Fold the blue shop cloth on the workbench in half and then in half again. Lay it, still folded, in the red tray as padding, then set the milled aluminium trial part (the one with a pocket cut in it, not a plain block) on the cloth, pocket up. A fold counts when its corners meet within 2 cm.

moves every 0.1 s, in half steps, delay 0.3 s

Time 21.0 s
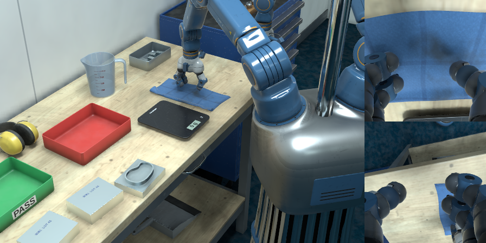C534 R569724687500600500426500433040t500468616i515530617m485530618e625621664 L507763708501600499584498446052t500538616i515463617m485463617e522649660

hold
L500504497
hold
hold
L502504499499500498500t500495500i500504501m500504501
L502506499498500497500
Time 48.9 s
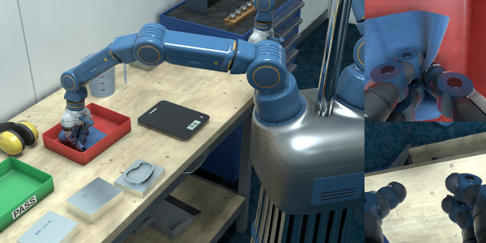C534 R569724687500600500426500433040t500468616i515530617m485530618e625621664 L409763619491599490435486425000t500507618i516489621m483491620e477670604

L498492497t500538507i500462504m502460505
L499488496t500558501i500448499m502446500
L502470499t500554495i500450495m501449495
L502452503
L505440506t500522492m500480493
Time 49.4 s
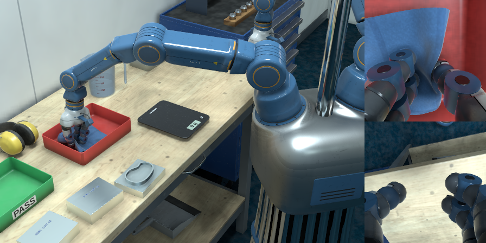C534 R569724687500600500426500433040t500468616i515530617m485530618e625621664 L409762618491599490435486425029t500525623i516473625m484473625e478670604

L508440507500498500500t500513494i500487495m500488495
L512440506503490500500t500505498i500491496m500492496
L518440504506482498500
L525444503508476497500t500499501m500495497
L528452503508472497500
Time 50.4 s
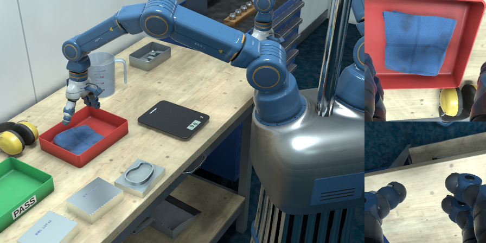C534 R569724687500600500426500433040t500468616i515530617m485530618e625621664 L416735620494600494454492412115t500572615i516433620m485433620e484647601

hold
L511500494500492500500
L522502485500484500500
L533502477503474500500
L539502472503468500500
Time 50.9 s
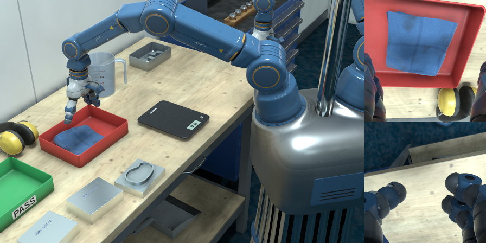C534 R569724687500600500426500433040t500468616i515530617m485530618e625621664 L417734620495600495457494410115t500572616i516433619m485433620e485646600

L542502469503464500500
L545502470503464500500
L545502470503464500500
L544502468503464500500m500497498
L545504470502464499500m500497498
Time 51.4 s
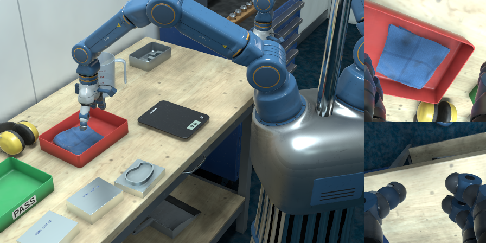C534 R569724687500600500426500433040t500468616i515530617m485530618e625621664 L427735613496600496484496401115t500572616i516432619m485433619e489638598

L545504470502464499500m500497498
L545502470504464499500
L544502468502464499500
L545504470502464499500
L545504470502464499500
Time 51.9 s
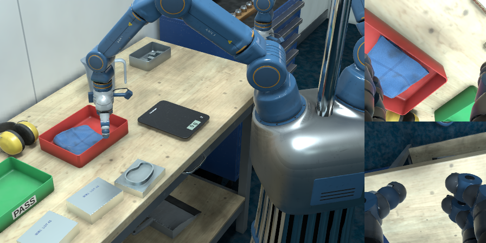C534 R569724687500600500426500433040t500468616i515530617m485530618e625621665 L439736605497600497518498402115t500572616i516432619m485433620e495630595

L545502470502464499500
L542502469502464499500
L544506468502464499500
L545512470502464499500
L545518470502464499500
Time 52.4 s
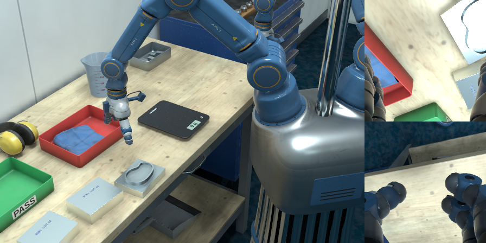C534 R569724687500600500426500433040t500468616i515530617m485530618e625621664 L451737596499600499551499414115t500572616i516431619m485433620e500624592

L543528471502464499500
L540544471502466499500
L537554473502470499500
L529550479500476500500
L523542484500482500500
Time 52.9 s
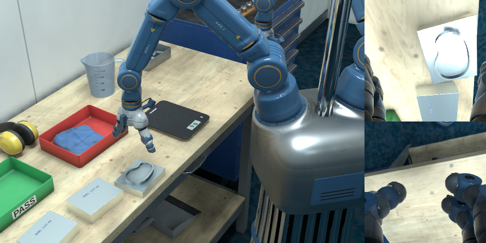C534 R569724687500600500426500433040t500468616i515530617m485530618e625621664 L463743588500600500577500436115t500572616i516431619m485433620e502622590

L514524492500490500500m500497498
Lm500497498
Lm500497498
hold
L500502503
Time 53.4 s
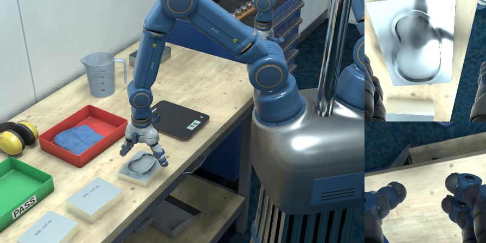C534 R569724687500600500426500433040t500468616i515530617m485530618e625621664 L469753583500600500587500451115t500572616i516431619m485433619e497627588

L496520518500496500500
L496536534500494500500
L496542531500496500500
L496542518500496500500
L499540506
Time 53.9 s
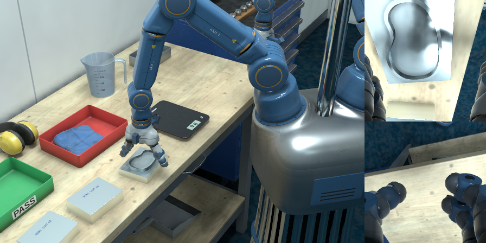C534 R569724687500600500426500433040t500468616i515530617m485530618e625621664 L468756586500600500588500452115t500572616i516431619m485433620e496629589

L500534500
L502520499m500495497
L504510499i500498498m500496497
Li500498498m500496497
Li500498498m500497497
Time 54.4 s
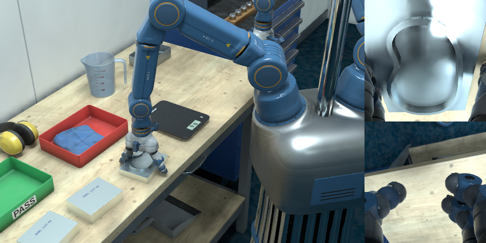C534 R569724687500600500426500433040t500468616i515530617m485530618e625621664 L467766590500600500589501454115t500572616i516430618m485430618e489637591

Lt500498501i500500499m500500499
Lt500495500
Lm500501500
Lt500496500
Lt500496499
Lt500495500i500500499
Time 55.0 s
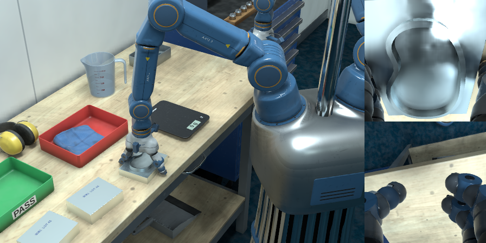C534 R569724687500600500426500433040t500468616i515530617m485530618e625621664 L467767590499600501589501454115t500569616i515430618m485429618e489638591

hold
Lt500492502i500508502m500508502
Lt500481504i500517505m500517505
Lt500472502i500525505m500525505
L508502497t500472502i500523504m500523504
Lt500472502
hold
Lt500474501
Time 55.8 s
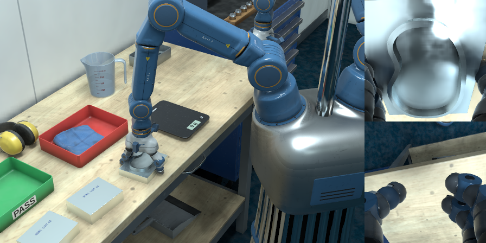C534 R569724687500600500426500433040t500468616i515530617m485530618e625621664 L467767590499600501589501454104t500562617i515435620m485435620e489638591

hold
L503496498
L503472498
L502444499
L500426500
L500420500
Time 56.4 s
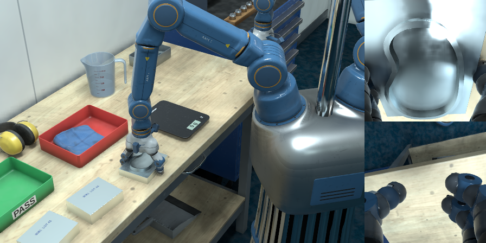C534 R569724687500600500426500433040t500468616i515530617m485530618e625621664 L468767590501600500589499454101t500560617i515436619m485436619e489638592

L494416505500496500500
L483426511500488500500
L468452520500478500500
L457476526500470500500
L451490531500466500500e485518517
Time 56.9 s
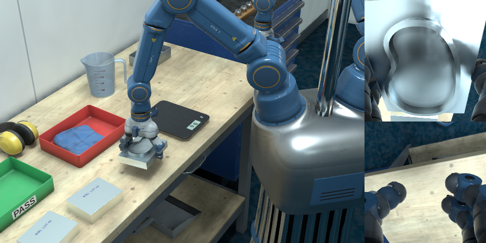C534 R569724687500600500426500433040t500468616i515530617m485530618e625621664 L467750590500600500589500455099t500558618i515436620m485436620e499625592

L448496531500466500500
L450496530501466502500
L452494530500466503500
L452494530500464503500
L451494531501464502500
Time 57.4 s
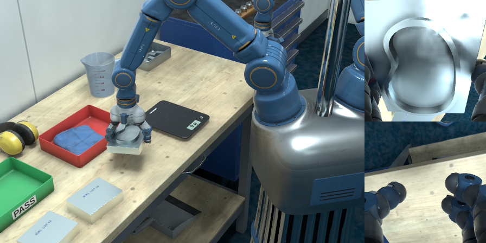C534 R569724687500600500426500433040t500468616i515530617m485530618e625621664 L456745597501600500598499481099t500558618i515436620m485436620e498626597

L451494531501466502500
L451494531500466500500
L452494530500466500500
L451494528501466502500
L451494528500466503500
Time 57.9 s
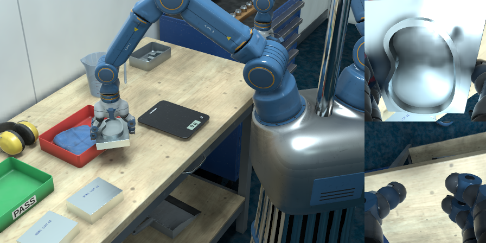C534 R569724687500600500426500433040t500468616i515530617m485530618e625621664 L442745606500600500599500515099t500558618i515436620m485436620e494633605

L451494531500466503500
L452494533501466502500
L451494528500466500500
L451494528500466500500
L454494529501468502500
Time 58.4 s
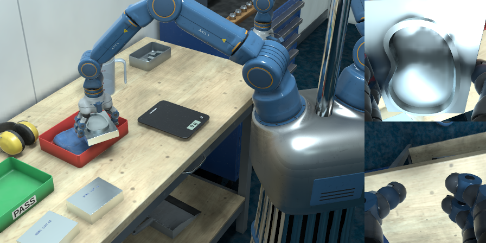C534 R569724687500600500426500433040t500468616i515530617m485530618e625621664 L428746615500600500589500546099t500558618i515436620m485436620e489642612

L465492523500474503500
L476492514500482503500
L483492508501488502500
L488492507501492502500
L495492504500496500500
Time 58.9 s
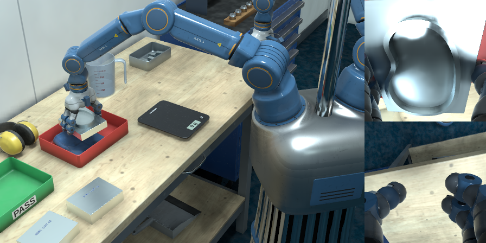C534 R569724687500600500426500433040t500468616i515530617m485530618e625621664 L416746623500600500570500571099t500558618i515436620m485436620e484655617

hold
hold
hold
hold
L502490499
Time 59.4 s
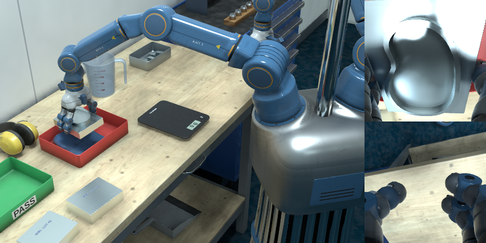C534 R569724687500600500426500433040t500468616i515530617m485530618e625621664 L413746625501600500565499576099t500558618i515436620m485436620e483659618

hold
L502490499
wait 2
L502518499
L502544499
L502556499
L500550500
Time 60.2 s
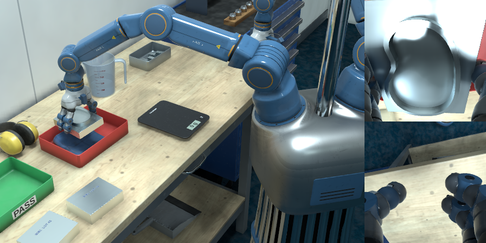C534 R569724687500600500426500433040t500468616i515530617m485530618e625621664 L413746625500600500565499576099t500558618i515436620m485436620e483659618

L502538499
L502522499
L503514500
L503510500
L502504499t500475499i500521503m500521503
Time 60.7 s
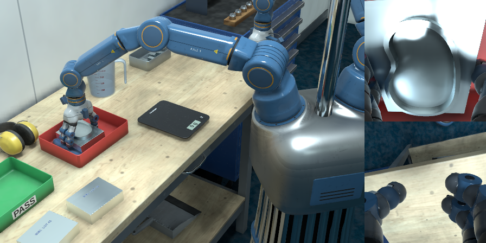C534 R569724687500600500426500433040t500468616i515530617m485530618e625621664 L413760624501600500565499576099t500558618i515436620m485436620e481669618

hold
hold
hold
L502504499i500521502m500521502
Lt500484502i500515502m500515502
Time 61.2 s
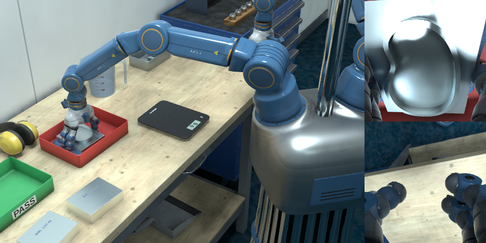C534 R569724687500600500426500433040t500468616i515530617m485530618e625621664 L413764625500600500565500576098t500557617i515436620m485436619e480671618

L502500499t500502503i500502501m500502501
Lt500512499i500494499m500494499
Lt500511498i500493498m500493498
Lt500510497i500493498m500493498
Li500497499m500497499
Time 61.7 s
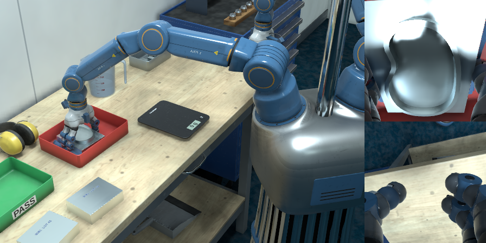C534 R569724687500600500426500433040t500468616i515530617m485530618e625621664 L413764625499600500565501576103t500561618i515435619m485436619e480671618

Lt500503499
L500494500i500501500
L500474500
L500454500
L502444499
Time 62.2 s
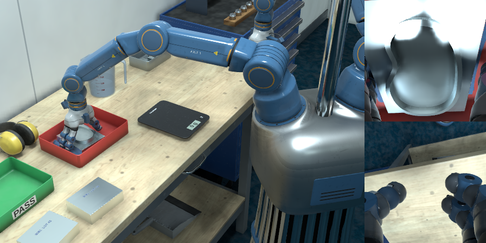C534 R569724687500600500426500433040t500468616i515530617m485530618e625621664 L413764624500600500565500576115t500572615i515429617m485429617e480672618

L502442499
L504442499
L508442501
L528440506
L549438510
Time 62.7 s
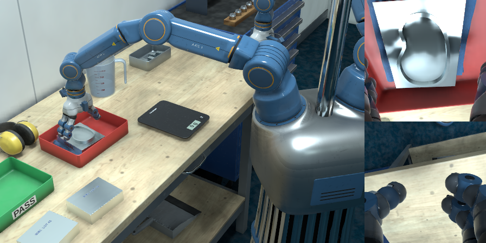C534 R569724687500600500426500433040t500468616i515530617m485530618e625621664 L413751624500600500565500576115t500572615i515430617m485429617e482663618

L568436515
L580438518
L586440519
L586440519
L583442518
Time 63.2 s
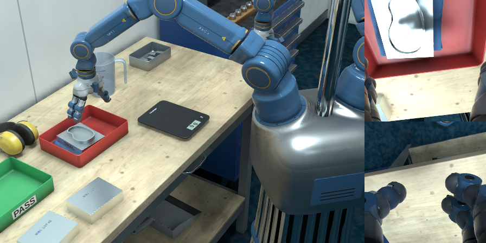C534 R569724687500600500426500433040t500468616i515530617m485530618e625621664 L426734627500600501565500576115t500572615i515430617m485429617e490643619

L578446518
L560458511
L537474509
L517488505
hold
